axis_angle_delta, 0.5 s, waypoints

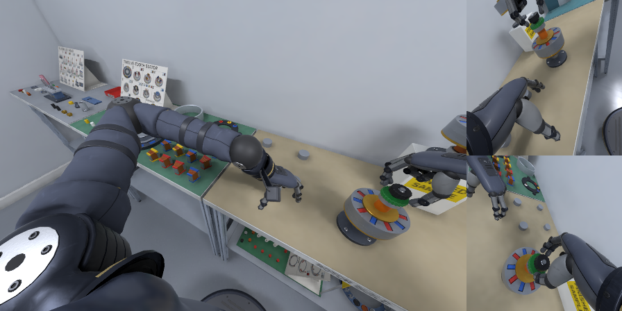R 497 -209 207, 0 0 -100, 70 72 0, 45, tips 15 17 124, 23 77 125, 6 77 125, -10 40 66, -21 39 60. L 406 34 102, -7 -6 -100, -68 73 0, 96, tips 15 10 124, 24 -104 125, 6 -104 125, -10 -40 66, -21 -39 60. Base. Camera 123 39 522, 64 34 -69, 47 -88 0

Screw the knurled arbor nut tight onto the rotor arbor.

right position: 0.0 0.0 0.0; rotation: -0.27 -0.46 0.85 0.1; gripper: 3.6; thumb: 0.0 0.4 0.0; index: 0.0 -0.4 0.0; middle: 0.0 -0.4 0.0; ring: 0.0 0.0 0.0; little: 0.0 0.0 0.0
left position: 0.0 0.0 0.0; thumb: 0.0 0.1 0.0; index: 0.0 0.0 0.0; middle: 0.0 0.0 0.0; ring: 0.0 0.0 0.0; little: 0.0 0.0 0.0
